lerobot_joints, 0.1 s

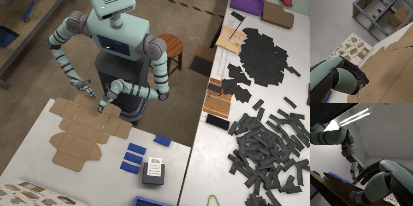R joints 16 49 -63 96 9 61 -12, 335 -89 755, 45 83 -32, 15 28 95, 26, tips 12 20 105, 18 58 105, 3 59 105. L joints 32 30 -63 123 -5 -84 92, 427 11 798, 49 -15 -86, -82 25 -51, 0, tips 11 -44 100, 18 -41 102, 3 -44 103. Torso joints 204. Base. Camera 806 380 1992, -42 -4 -91, -31 95 10
{"right_j1.pos": 15.7, "right_j2.pos": 49.4, "right_j3.pos": -62.8, "right_j4.pos": 96.1, "right_j5.pos": 8.8, "right_j6.pos": 61.4, "right_j7.pos": -11.9, "right_grip.pos": 32, "right_thumb_x.pos": 12.5, "right_thumb_y.pos": 20.3, "right_thumb_z.pos": 104.5, "right_index_x.pos": 18.2, "right_index_y.pos": 58.2, "right_index_z.pos": 105.3, "right_middle_x.pos": 3.0, "right_middle_y.pos": 58.8, "right_middle_z.pos": 105.0, "left_j1.pos": 31.5, "left_j2.pos": 30.0, "left_j3.pos": -63.4, "left_j4.pos": 122.9, "left_j5.pos": -4.8, "left_j6.pos": -83.7, "left_j7.pos": 92.2, "left_grip.pos": 0, "left_thumb_x.pos": 11.5, "left_thumb_y.pos": -44.3, "left_thumb_z.pos": 99.5, "left_index_x.pos": 17.9, "left_index_y.pos": -41.4, "left_index_z.pos": 102.5, "left_middle_x.pos": 3.0, "left_middle_y.pos": -44.2, "left_middle_z.pos": 103.5, "t1.pos": 203.8, "forward.pos": 0.0, "left.pos": 0.0, "turn_left.pos": 0.0}

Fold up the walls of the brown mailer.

{"right_j1.pos": 13.0, "right_j2.pos": 54.5, "right_j3.pos": -61.5, "right_j4.pos": 101.3, "right_j5.pos": 9.0, "right_j6.pos": 62.1, "right_j7.pos": -12.3, "right_grip.pos": 32, "right_thumb_x.pos": 12.6, "right_thumb_y.pos": 20.6, "right_thumb_z.pos": 104.5, "right_index_x.pos": 18.2, "right_index_y.pos": 58.3, "right_index_z.pos": 105.3, "right_middle_x.pos": 3.0, "right_middle_y.pos": 58.9, "right_middle_z.pos": 105.0, "left_j1.pos": 31.6, "left_j2.pos": 30.0, "left_j3.pos": -63.4, "left_j4.pos": 122.9, "left_j5.pos": -4.8, "left_j6.pos": -83.7, "left_j7.pos": 92.2, "left_grip.pos": 9, "left_thumb_x.pos": 12.5, "left_thumb_y.pos": -29.1, "left_thumb_z.pos": 104.6, "left_index_x.pos": 18.2, "left_index_y.pos": -48.9, "left_index_z.pos": 104.9, "left_middle_x.pos": 2.9, "left_middle_y.pos": -49.3, "left_middle_z.pos": 105.4, "t1.pos": 203.8, "forward.pos": 0.0, "left.pos": 0.0, "turn_left.pos": 0.0}
